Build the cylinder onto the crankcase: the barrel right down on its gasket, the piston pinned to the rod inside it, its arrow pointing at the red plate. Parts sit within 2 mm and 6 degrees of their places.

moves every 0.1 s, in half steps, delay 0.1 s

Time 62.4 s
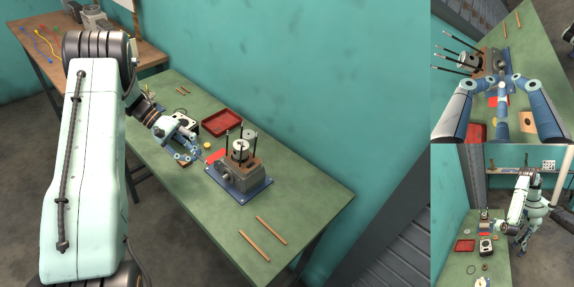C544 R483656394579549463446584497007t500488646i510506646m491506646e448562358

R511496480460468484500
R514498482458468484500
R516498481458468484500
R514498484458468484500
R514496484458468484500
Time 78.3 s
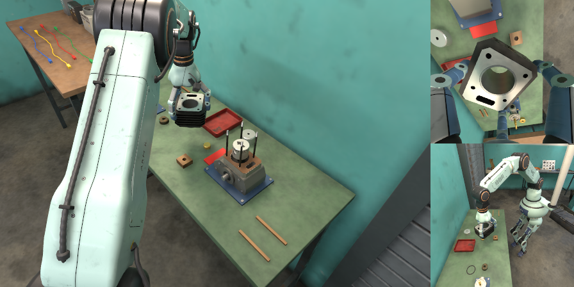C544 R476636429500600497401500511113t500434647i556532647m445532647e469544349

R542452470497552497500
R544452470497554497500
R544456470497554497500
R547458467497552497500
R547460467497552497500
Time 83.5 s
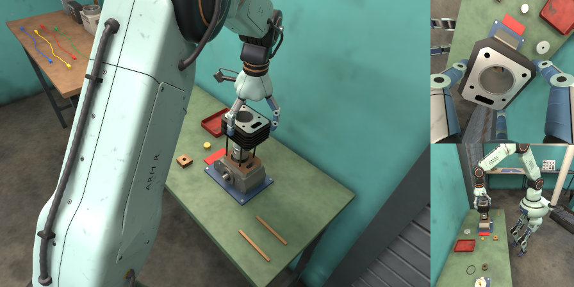C544 R520624395500600501577499564113t500432647i556530647m444530648e486523325

R499518498
R499514498
R499510498
R499514498
R501520498
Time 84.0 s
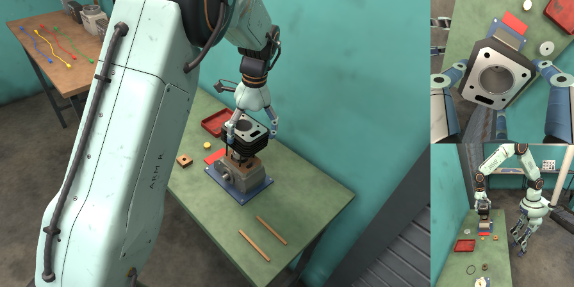C544 R520631395500600501577499564113t500432647i556529647m444529648e487525327

R501524498
R501526498m522479498
R501526498
R501526498
R501522498
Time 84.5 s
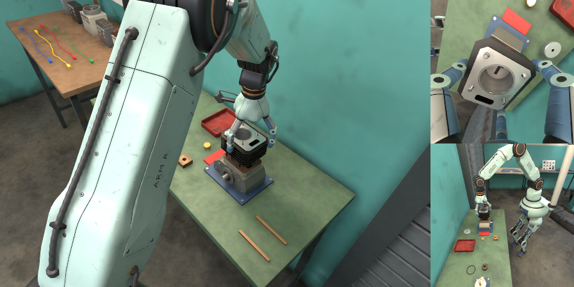C544 R521640395500600500577499564113t500432647i556529647m444529648e489528330

R499518498
R500512500
R500512500500500500500t500519502i480485500m517486500
R500506500t500507501i494494501m505495501
Rt500495500i505504500m495504500
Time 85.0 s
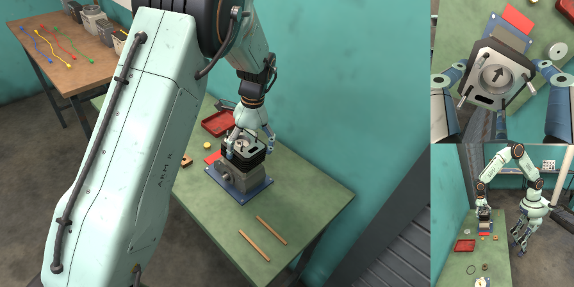C544 R521646395501600501577499564109t500433647i554527648m446527648e490531332

Rt500486499i514510500m487509500
Rt500485499i516512499m484511499
Rt500491500i511509499m489509499
Rt500496500i504504499
hold
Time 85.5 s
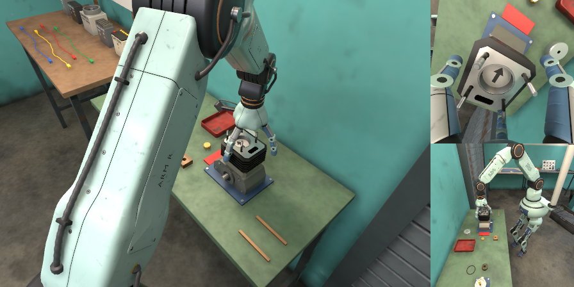C544 R521646395500600501577499564142t500418646i569539647m431538647e490531333

Rt500501500
Rt500502500
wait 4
R501500502
hold
hold
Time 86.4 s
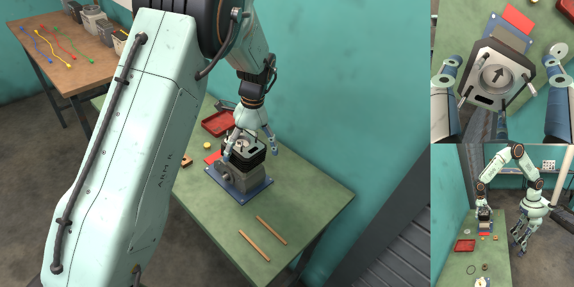C544 R521646395500600500577500564142t500418647i571541647m429541647e490531333

hold
R502478499
R502454499
R502438499
R501432498
